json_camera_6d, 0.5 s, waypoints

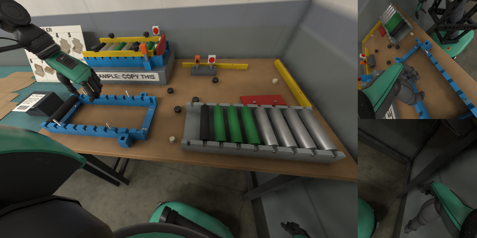R 370 437 443, 7 63 77, 40 -73 56, 96, tips 15 -12 123, 21 106 124, 4 106 125, -13 107 122, -28 104 102. L -328 -81 446, -26 55 80, -95 -27 -12, 34, tips 15 -23 124, 21 -71 125, 4 -71 126, -13 -71 121, -27 -74 109. Base. Head 24 42. Camera 1247, -7 -63 -78
{"right": {"position": [0.370, 0.437, 0.443], "rotation": [-0.914, -0.271, 0.303, 0.400, -0.729, 0.555], "gripper": 0.096, "thumb": [0.015, -0.012, 0.123], "index": [0.021, 0.106, 0.124], "middle": [0.004, 0.106, 0.125], "ring": [-0.013, 0.107, 0.122], "little": [-0.028, 0.104, 0.102]}, "left": {"position": [-0.328, -0.081, 0.446], "rotation": [-0.154, 0.789, -0.595, -0.954, -0.275, -0.117], "gripper": 0.034, "thumb": [0.015, -0.023, 0.124], "index": [0.021, -0.071, 0.125], "middle": [0.004, -0.071, 0.126], "ring": [-0.013, -0.071, 0.121], "little": [-0.027, -0.074, 0.109]}, "base": [0.000, 0.000, 0.000], "head": [0.419, 0.732]}

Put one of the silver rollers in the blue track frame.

{"right": {"position": [0.370, 0.437, 0.443], "rotation": [-0.914, -0.272, 0.302, 0.400, -0.729, 0.555], "gripper": 0.096, "thumb": [0.015, -0.012, 0.123], "index": [0.021, 0.106, 0.124], "middle": [0.004, 0.106, 0.125], "ring": [-0.013, 0.107, 0.122], "little": [-0.028, 0.104, 0.102]}, "left": {"position": [-0.132, -0.064, 0.417], "rotation": [-0.146, 0.788, -0.598, -0.967, -0.242, -0.083], "gripper": 0.034, "thumb": [0.015, -0.023, 0.124], "index": [0.021, -0.072, 0.125], "middle": [0.004, -0.071, 0.126], "ring": [-0.012, -0.071, 0.121], "little": [-0.027, -0.073, 0.109]}, "base": [0.000, 0.000, 0.000], "head": [0.417, 0.731]}
